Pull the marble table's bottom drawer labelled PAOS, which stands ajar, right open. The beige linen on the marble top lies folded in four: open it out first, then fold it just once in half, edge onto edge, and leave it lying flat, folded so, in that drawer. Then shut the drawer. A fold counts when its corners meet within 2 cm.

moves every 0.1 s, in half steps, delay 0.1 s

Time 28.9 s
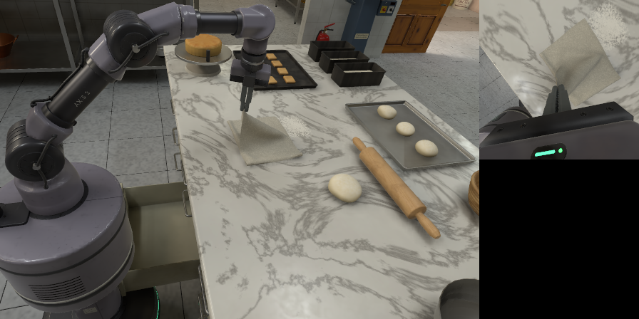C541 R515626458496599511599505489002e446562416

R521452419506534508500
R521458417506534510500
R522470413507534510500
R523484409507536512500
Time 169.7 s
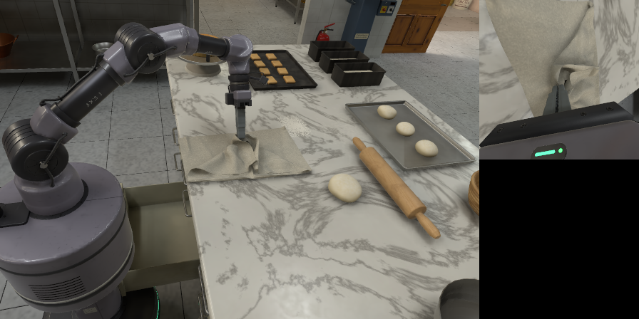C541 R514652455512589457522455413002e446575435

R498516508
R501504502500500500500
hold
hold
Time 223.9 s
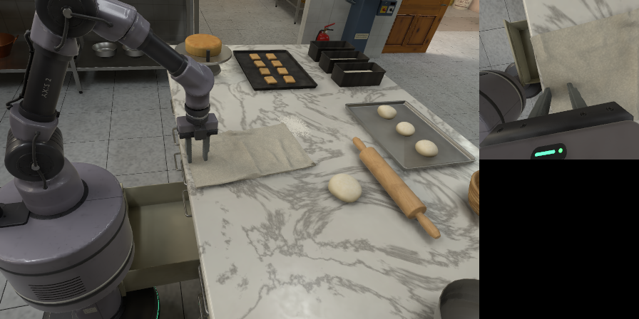C541 R480660432500600500594500533039e422544404

R500508500500500500490
R500508500501500498490
R500508500501500498490
hold
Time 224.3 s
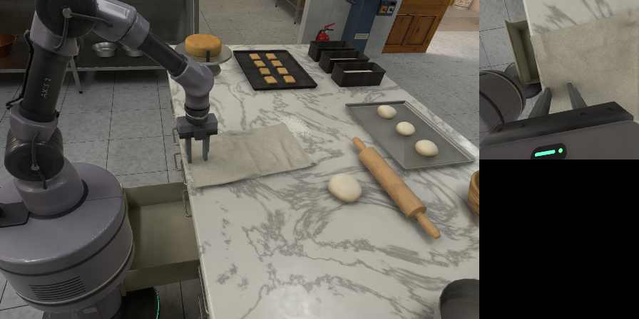C541 R480660432500600500594500533034e422544404

hold
hold
R502508501500500500492
hold
R502508501501500498500
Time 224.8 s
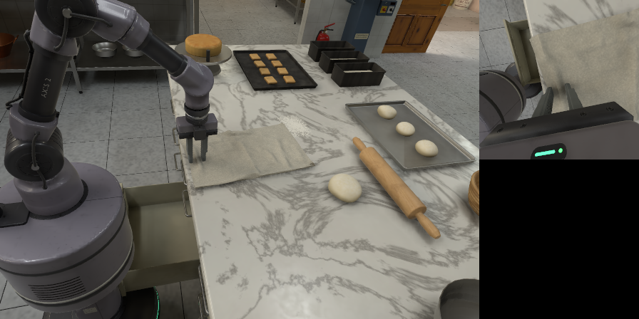C541 R480660432500600500594500533029e423544404

hold
hold
hold
R502508501500500500492
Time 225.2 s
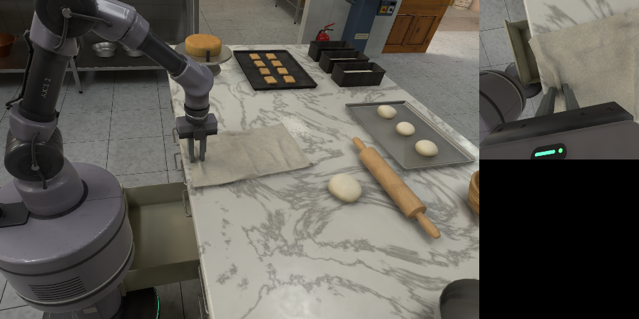C541 R480660432500600500594500533022e422544404

hold
R502508501501500498494
hold
R502508501500500500495
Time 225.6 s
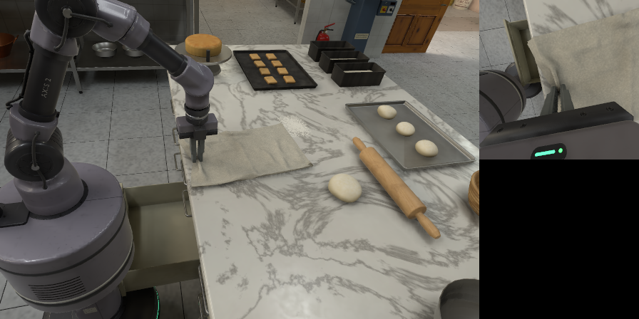C541 R480660432500600500594500533009e422544404

R502508501500500500495
hold
hold
hold
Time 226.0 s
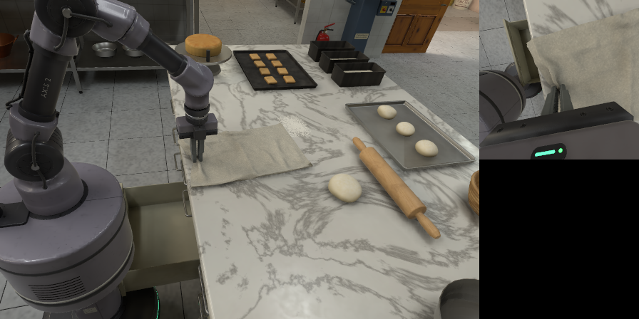C541 R480660432500600500594500533007e422544404

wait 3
R502506501
R502496501
R500482500
R500460500
R500442500
R500438500
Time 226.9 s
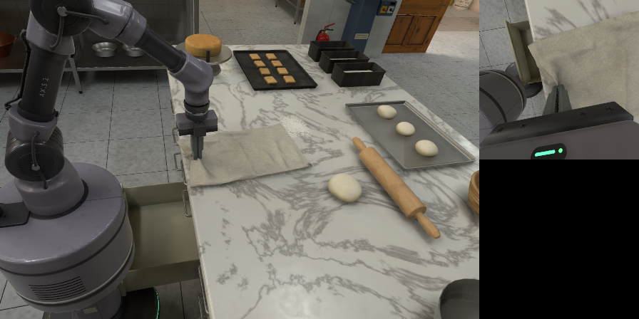C541 R480655432501600500594499533003e420543403

R500440500
R500452500499500502490
R500468500
R500484500
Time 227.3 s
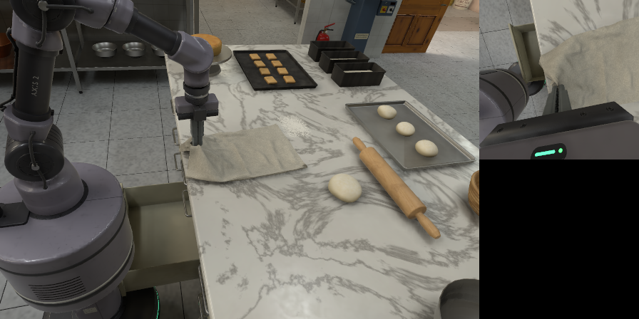C541 R480643432501600501594499533003e415541401

hold
hold
hold
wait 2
R500490500
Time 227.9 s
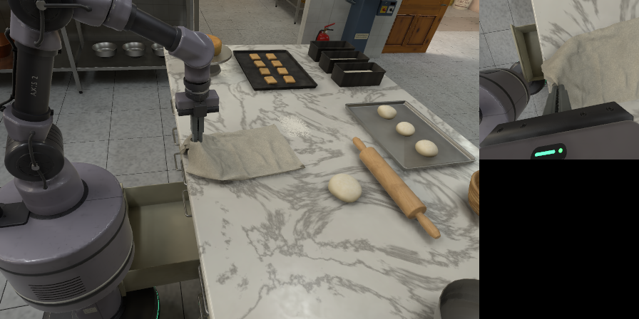C541 R480641432500600500594500533003e414541400

R498474499
R498450501
R496430505
R495420505
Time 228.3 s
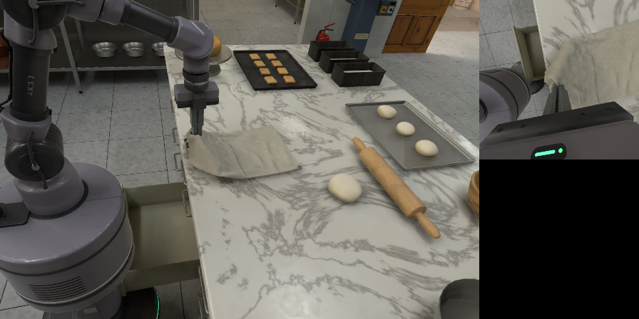C541 R480633432501600501594499533003e412540399

R493414504
R492412506
R490412507
R485412508
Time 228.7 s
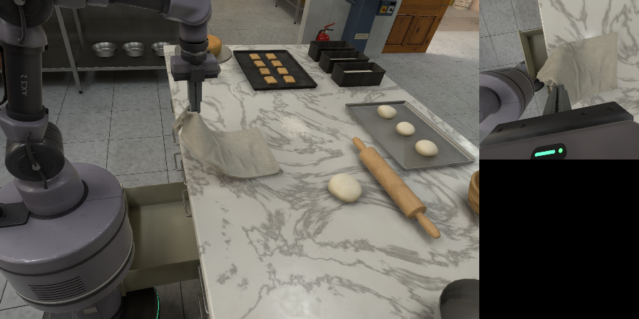C541 R478616433501600501594499533003e407539398

R483412510499502502500
R480412511
R478414511
R478414513499502502500
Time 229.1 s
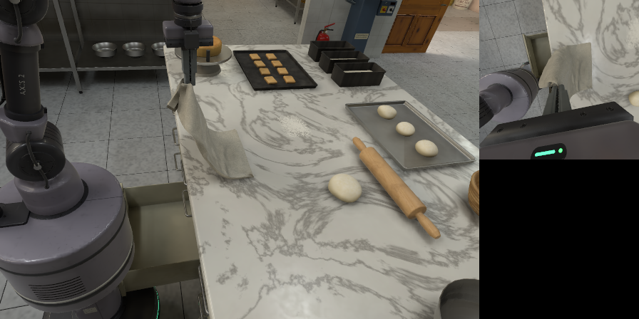C541 R475596435501600500595499533003e405538397

R477416514
R475418516499502502500
R469422521
R460432532499502502500
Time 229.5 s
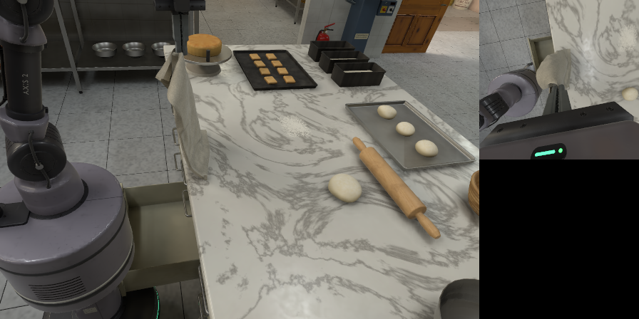C541 R469575439501600500595499531003e406539399

R452444547499504502500
R443462557
R439482562501502502500
R438494566501504502500
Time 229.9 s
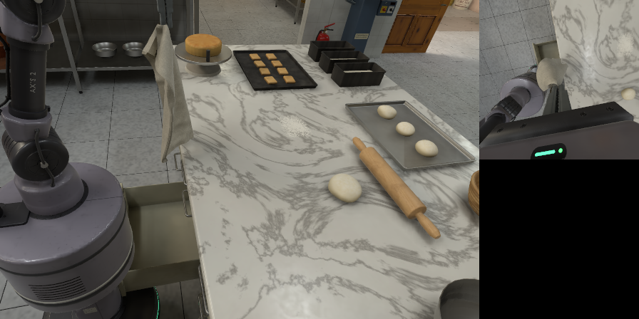C541 R459565447501600500596499529003e408540404

R438504568
R440516568501502502500
R443524565501502502500
R447536562
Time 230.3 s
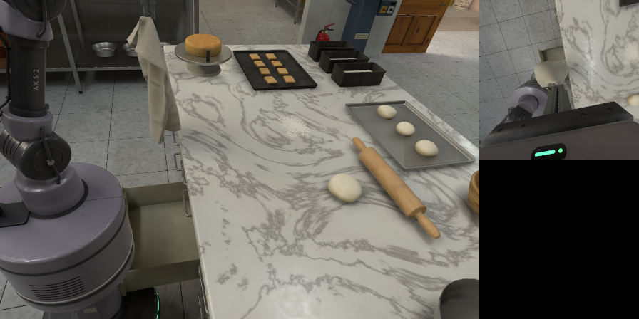C541 R445566463501600499596499527003e405540408

R452548559504502501500
R458560553504502501500
R467570545
R474578541
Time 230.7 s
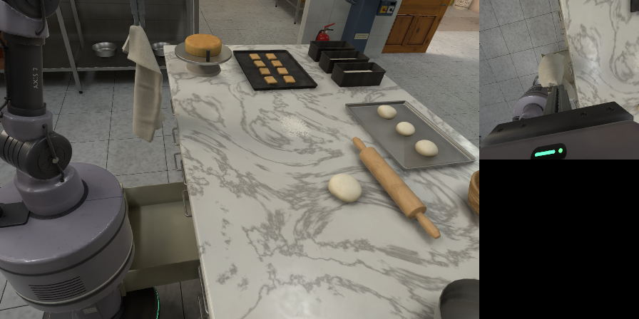C541 R435578475501600499597500526003e401540410

R478580535
R479580531
R479580531
R481578530502502501500
